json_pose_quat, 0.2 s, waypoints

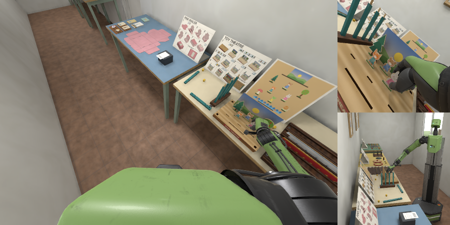R 431 -533 877, 21 -20 -96, 85 -45 28, 20, tips 15 41 124, 21 78 126, 4 74 126, -9 33 67. Base. Camera 117 2 1557, 51 2 -86, 3 -100 0
{"arm": {"position": [0.431, -0.533, 0.877], "rotation": [0.142, 0.851, 0.504, 0.040], "gripper": 0.020, "thumb": [0.015, 0.041, 0.124], "index": [0.021, 0.078, 0.126], "middle": [0.004, 0.074, 0.126], "ring": [-0.009, 0.033, 0.067]}, "base": [0.000, 0.000, 0.000]}

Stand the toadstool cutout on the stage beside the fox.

{"arm": {"position": [0.431, -0.534, 0.878], "gripper": 0.018, "thumb": [0.015, 0.042, 0.123]}}
